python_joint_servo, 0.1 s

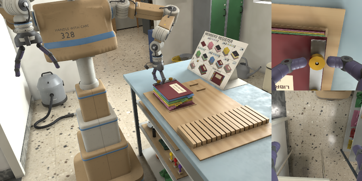R joints 126 7 -125 60 -85 45 44, 471 -217 394, 0 0 -100, 0 100 0, 126, tips 0 -74 146, 0 74 147. L joints 57 70 -84 120 -72 -22 141, 247 394 81, 0 0 -100, -100 -9 0, 31, tips 0 24 130, 0 -23 131. Torso joints 651. Base. Camera 1374 -109 679, -85 26 -46, 34 93 -10
right.servo_j([2.204, 0.127, -2.189, 1.052, -1.479, 0.789, 0.761])
right.gripper.move(0.126)
right.move_thumb(0.000, -0.074, 0.146)
right.move_index(0.000, 0.074, 0.147)
left.servo_j([0.997, 1.227, -1.472, 2.099, -1.263, -0.388, 2.465])
left.gripper.move(0.031)
left.move_thumb(0.000, 0.024, 0.130)
left.move_index(0.000, -0.023, 0.131)
torso.move(0.651)
base.move(0.000, 0.000, 0.000)

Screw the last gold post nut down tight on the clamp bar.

left.servo_j([0.975, 1.226, -1.446, 2.097, -1.270, -0.391, 2.820])
